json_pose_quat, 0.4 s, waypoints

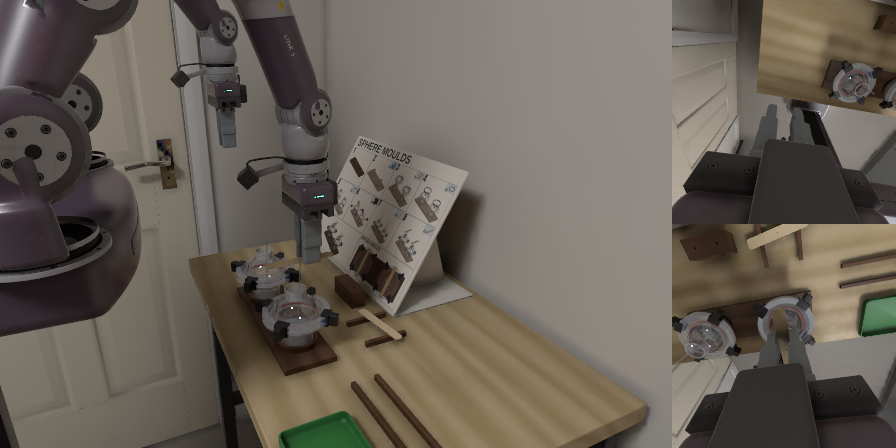R 394 -47 172, 0 0 -100, 4 -100 0, 15. L 349 322 292, 0 0 -100, 3 -100 0, 20. Base. Camera 161 -704 483, 37 86 -35, 92 -40 -1
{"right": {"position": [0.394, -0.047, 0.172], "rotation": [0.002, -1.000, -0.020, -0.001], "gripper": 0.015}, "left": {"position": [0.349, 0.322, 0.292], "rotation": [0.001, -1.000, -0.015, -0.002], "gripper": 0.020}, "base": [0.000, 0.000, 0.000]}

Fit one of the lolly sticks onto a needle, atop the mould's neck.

{"right": {"position": [0.394, -0.047, 0.167], "rotation": [-0.002, -1.000, -0.020, -0.003], "gripper": 0.000}}
